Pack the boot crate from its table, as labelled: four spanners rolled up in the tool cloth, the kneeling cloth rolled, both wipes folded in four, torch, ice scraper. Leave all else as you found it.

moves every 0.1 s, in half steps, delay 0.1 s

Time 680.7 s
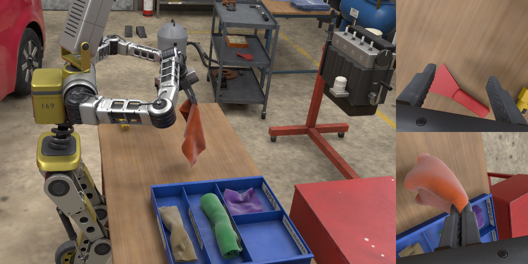C529 R509698666548587511585451519003e480675593 L480747758508599485411500454070e408689790

R473444510504500488500e488446503
R473446510503500490500e483442503
R482466507502500494500e487460501
hold
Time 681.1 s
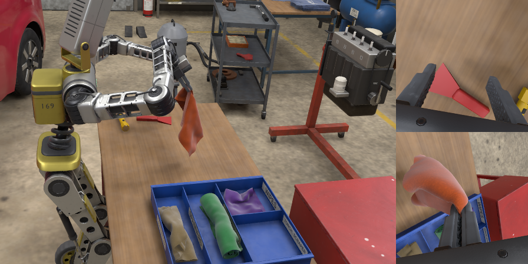C529 R503686668555583513581444518003e478663593 L480747758508599485411500454070e408689790

hold
hold
hold
hold
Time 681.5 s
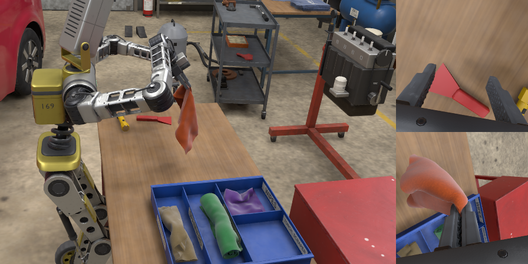C529 R503685669555582513580443518003e477661593 L480747758508599485411500454070e408689790

hold
hold
hold
hold
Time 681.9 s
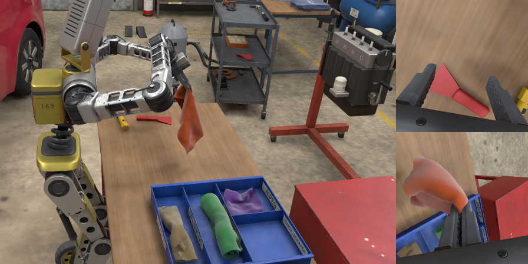C529 R503685669555582513580443518003e477661593 L480747758508599485411500454070e408689790

hold
hold
hold
hold
